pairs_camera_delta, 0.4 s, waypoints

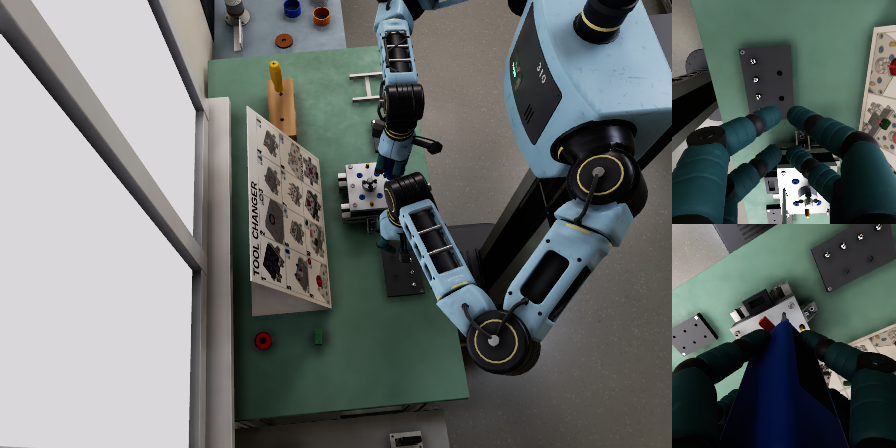R 126 -131 1183, 1 41 91, -37 85 -38, 19, tips 20 -17 129, 19 18 130, -19 17 130, -19 -17 130. L 132 38 1156, 2 41 91, -100 2 2, 3, tips 19 10 131, 19 -10 131, -19 -9 131, -19 10 131. Base. Camera 2106, -2 -41 -91

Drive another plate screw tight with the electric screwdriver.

R: position x=-3 y=-27 z=+13 rotation rx=+0.7 ry=+0.2 rz=-0.1 grip=-15 thumb thumb_x=-2 thumb_y=+25 thumb_z=-13 index index_x=+0 index_y=-39 index_z=-25 middle middle_x=+0 middle_y=-38 middle_z=-25 ring ring_x=+2 ring_y=+39 ring_z=-26 | L: position x=+0 y=-1 z=+0 rotation rx=-0.1 ry=+0.0 rz=+0.0 grip=-1 thumb thumb_x=+0 thumb_y=+0 thumb_z=-1 index index_x=+0 index_y=+1 index_z=+0 middle middle_x=+0 middle_y=+0 middle_z=+0 ring ring_x=+0 ring_y=+0 ring_z=+0 | base forward=+0 left=+0 turn_left=+0.0
